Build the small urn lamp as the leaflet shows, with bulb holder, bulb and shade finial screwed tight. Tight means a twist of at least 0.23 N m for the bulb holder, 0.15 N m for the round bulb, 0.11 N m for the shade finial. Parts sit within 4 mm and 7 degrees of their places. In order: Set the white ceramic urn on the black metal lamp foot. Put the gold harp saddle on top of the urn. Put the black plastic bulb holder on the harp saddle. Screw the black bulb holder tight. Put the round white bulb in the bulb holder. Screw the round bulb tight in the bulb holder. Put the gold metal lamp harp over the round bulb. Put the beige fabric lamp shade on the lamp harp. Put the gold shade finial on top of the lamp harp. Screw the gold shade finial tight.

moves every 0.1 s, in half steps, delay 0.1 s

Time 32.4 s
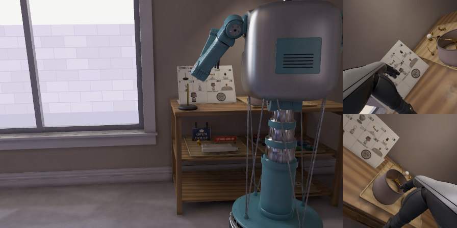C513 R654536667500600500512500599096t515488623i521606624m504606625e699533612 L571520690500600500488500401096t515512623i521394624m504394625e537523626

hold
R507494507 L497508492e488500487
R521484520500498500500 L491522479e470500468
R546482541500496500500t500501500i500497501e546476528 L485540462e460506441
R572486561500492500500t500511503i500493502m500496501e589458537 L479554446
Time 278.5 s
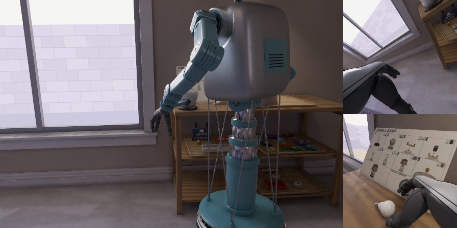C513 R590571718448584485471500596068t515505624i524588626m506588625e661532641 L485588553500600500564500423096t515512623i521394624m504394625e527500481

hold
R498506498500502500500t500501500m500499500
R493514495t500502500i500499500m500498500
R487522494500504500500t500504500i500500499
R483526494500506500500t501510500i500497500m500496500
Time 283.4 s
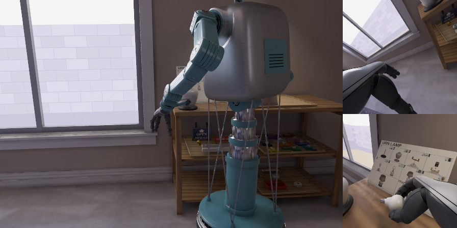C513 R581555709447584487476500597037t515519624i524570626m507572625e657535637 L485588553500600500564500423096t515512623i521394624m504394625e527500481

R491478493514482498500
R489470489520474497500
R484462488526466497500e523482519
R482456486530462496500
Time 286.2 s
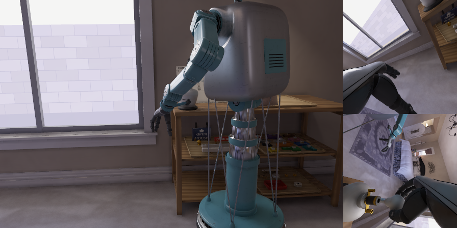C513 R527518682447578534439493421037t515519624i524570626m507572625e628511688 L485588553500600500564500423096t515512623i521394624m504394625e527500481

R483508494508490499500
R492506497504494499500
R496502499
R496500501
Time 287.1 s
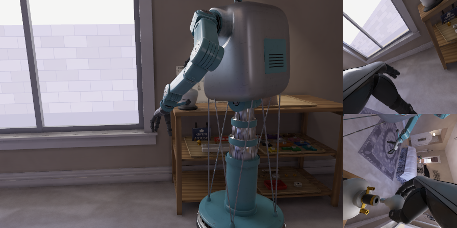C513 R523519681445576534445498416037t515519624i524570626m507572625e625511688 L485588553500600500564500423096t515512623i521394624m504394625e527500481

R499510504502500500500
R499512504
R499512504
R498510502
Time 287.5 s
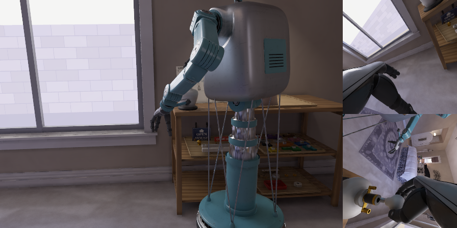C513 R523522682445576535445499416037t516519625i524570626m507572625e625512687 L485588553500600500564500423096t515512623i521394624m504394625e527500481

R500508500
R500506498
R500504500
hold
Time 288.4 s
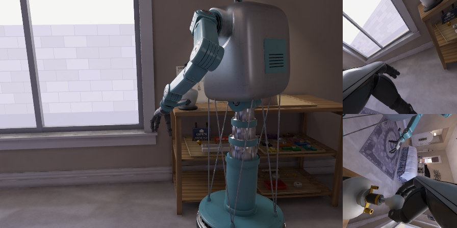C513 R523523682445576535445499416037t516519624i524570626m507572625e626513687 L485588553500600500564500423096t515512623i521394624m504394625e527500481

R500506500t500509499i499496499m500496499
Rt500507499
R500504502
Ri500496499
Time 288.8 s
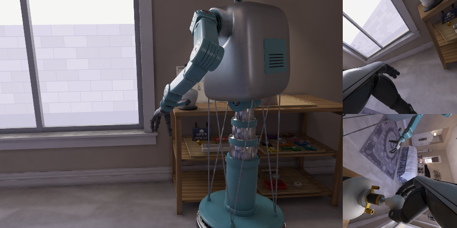C513 R523524682445576535445499416037t516519624i524570625m507572625e626513687 L485588553500600500564500423096t515512623i521394624m504394625e527500481

R502502500
hold
hold
hold
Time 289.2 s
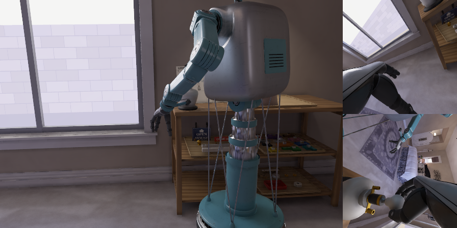C513 R523525682445576535445499416037t516519624i524570625m507572625e626513686 L485588553500600500564500423096t515512623i521394624m504394625e527500481

R500498500500506500500
R500500498500514500500t500508499
R500502498500522500500t500510498i499495499
R500502498500528500500m499495499
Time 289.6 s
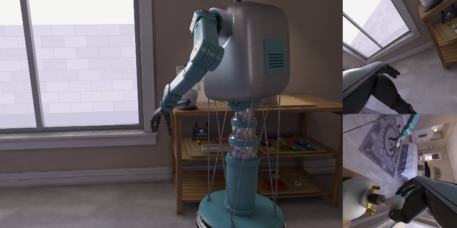C513 R523525682448576540438499422037t515519624i524570625m507572625e626514686 L485588553500600500564500423096t515512623i521394624m504394625e527500481

R498502496500532500500
R498502496500532500500
R498502498500532500500
R498504498500532500500
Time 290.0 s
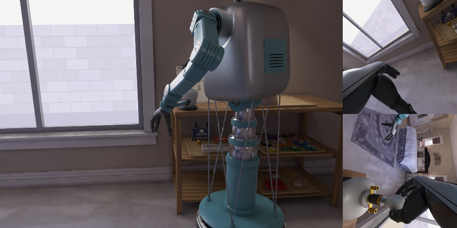C513 R523525682458576550422498438036t515520624i524570625m506572625e624518683 L485588553500600500564500423096t515512623i521394624m504394625e527500481

R496504499500534500500
R496502499500534500500t501510499i499494499
R496502499500532500500
R496502499500532500500
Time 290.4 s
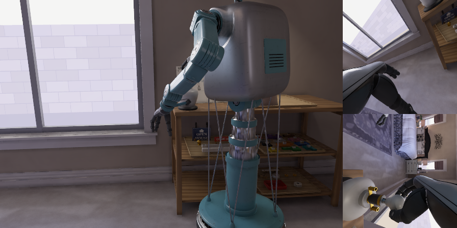C513 R523525682471576559409498458036t515520624i524570625m506572625e618522678 L485588553500600500564500423096t515512623i521394624m504394625e527500481

R496502499500534500500i499495499
R496502501502534498500
R496500501502532498500
R496500501500530500500
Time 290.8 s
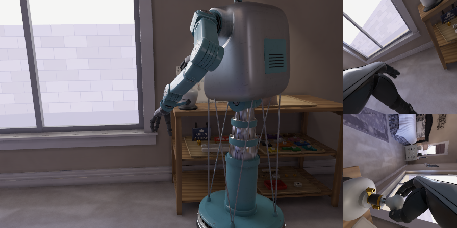C513 R522525682487576564402498481036t515520625i524570625m506572625e611525674 L485588553500600500564500423096t515512623i521394624m504394625e527500481

R496500501500526500500
R498500500500518500500
hold
R500500502500502500500
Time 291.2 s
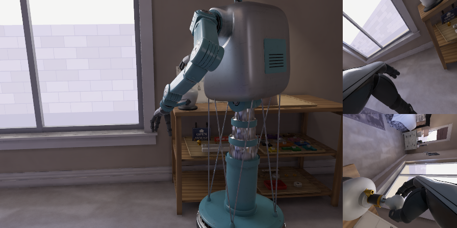C513 R522525682495576565400498495036t515520625i524570625m506572625e606526671 L485588553500600500564500423096t515512623i521394624m504394625e527500481

hold
hold
R498500500500506500500
R498500500500514500500t501507499i499496499m501496499
R496502501500522500500
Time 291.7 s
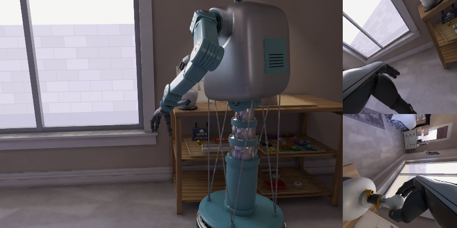C513 R522525682497576565400498498036t515520625i524570625m506572625e604526670 L485588553500600500564500423096t515512623i521394624m504394625e527500481

R496502501500528500500
R496502501500532500500
R496502501500532498500
R496502501500532498500
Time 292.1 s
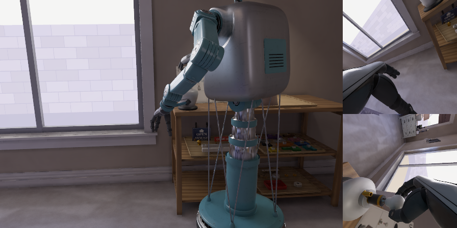C513 R522525682510576564402498518037t516519625i524570625m506572625e597526666 L485588553500600500564500423096t515512623i521394624m504394625e527500481

R496502502500532500500t500508498
R496502502500532500500t500510498
R498502502500530500500t500511498i499495499m500495499
R498502502500530500500
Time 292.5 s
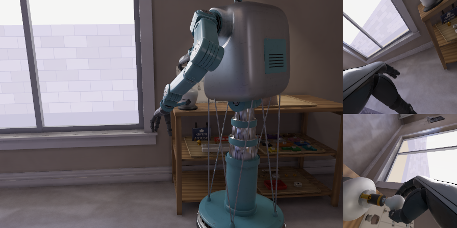C513 R522525682525576560409498540036t515520624i524570625m506572625e590525662 L485588553500600500564500423096t515512623i521394624m504394625e527500481

R498500502500532500500e466486488
R496500502500532500500e466486484
R497500504500530500500e467498464
R498500502500524500500e474504457
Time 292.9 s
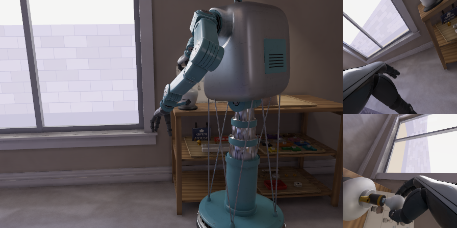C513 R521525682538576553420498560036t515520624i524570625m506572625e583523657 L485588553500600500564500423096t515512623i521394624m504394625e527500481

R500502502500518498500e482504466
Re490502481
hold
R502500500500500500500
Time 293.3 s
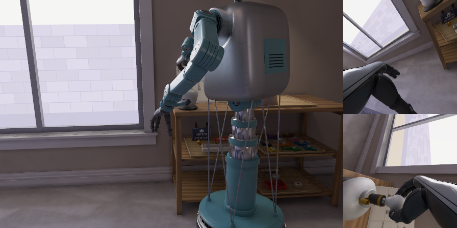C513 R521525682544576549427498568036t516520624i524570625m506572625e580523653 L485588553500600500564500423096t515512623i521394624m504394625e527500481

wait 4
R500498500
R500496500
R500494500
hold
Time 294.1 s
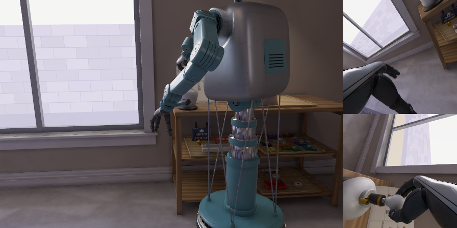C513 R521525682544576549427499568036t516520624i524570625m506572625e580523653 L485588553500600500564500423096t515512623i521394624m504394625e527500481

R500494500
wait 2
R500498500
R500500500t498508499i500496499m500496499
Rt499503500i500499500m500499500
Rt500499500i500501500m500501500
Rt500499500i500502500m500502500
Rt500498500i500502500m500502500
Rt500498500i500502500m500503500
Rt500495500i499507500m500506500
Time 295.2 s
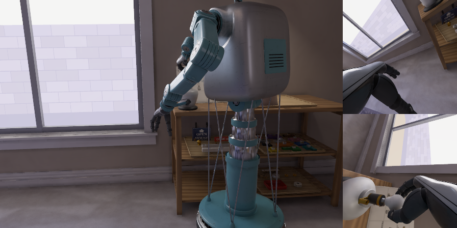C513 R521525683544576549427498568042t517517625i524573625m506575626e580523653 L485588553500600500564500423096t515512623i521394624m504394625e527500481

Rt499492500i500511500m500509500
Rt499494500i500509500
Rt499497500
hold
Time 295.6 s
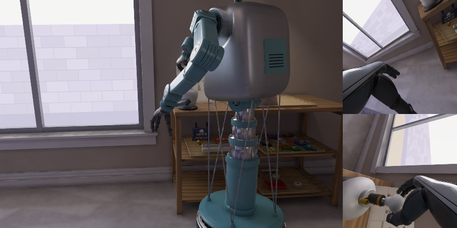C513 R521525682544576549427498568058t515510625i524583625m506583626e580523653 L485588553500600500564500423096t515512623i521394624m504394625e527500481

Rt499500500
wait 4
R500500500500498500500
R502500500498488502500e516504516
R504500499495472505500e533506536
R506500501487454508500e554506558
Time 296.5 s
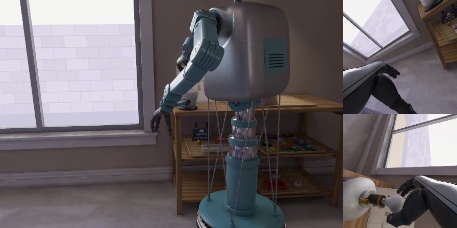C513 R521525682538577551421498561058t515510625i524583625m506583626e583524656 L485588553500600500564500423096t515512623i521394624m504394625e527500481

R508500501481438509500e568510556
R508498501479430509500e573512547
R508498501479428507500e576500555
R506498501478428503500e568490556
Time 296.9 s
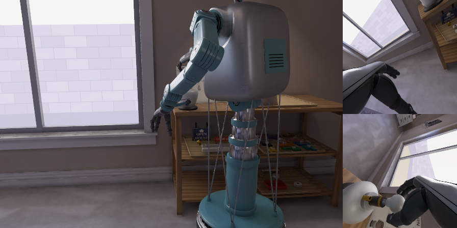C513 R522525682508586551402499518058t515510625i524583625m506583626e598525667 L485588553500600500564500423096t515512623i521394624m504394625e527500481

R506498503476430499500
R504498503475430497500
R505498505477428495500
R503498506479428493500
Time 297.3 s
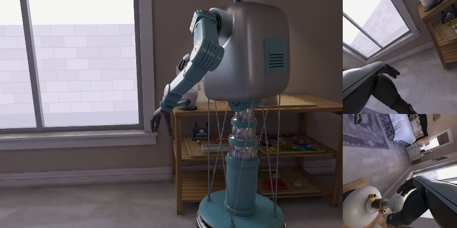C513 R522525682488593535406500467058t515510625i524583625m506583626e607522676 L485588553500600500564500423096t515512623i521394624m504394625e527500481

R501498508478430489500
R499498506480430486500
R499498506482430486500
R499498504486428484500
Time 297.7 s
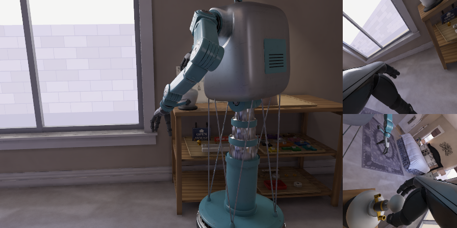C513 R522525683484598514434500425058t515510625i524583625m506583626e603513683 L485588553500600500564500423096t515512623i521394624m504394625e527500481

R496498502490428481500e440430522
R496498501491428479500e439414524
R498498500493432479500e438408518
R500500502496446482500e446426505
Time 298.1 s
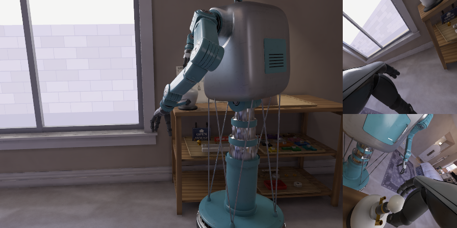C513 R522525682495600501481500402058t515510625i524583625m506583626e590496687 L485588553500600500564500423096t515512623i521394624m504394625e527500481

R498500502498464488500e459448497
R500500500501482494500e477472497
R500500502502494498500
hold
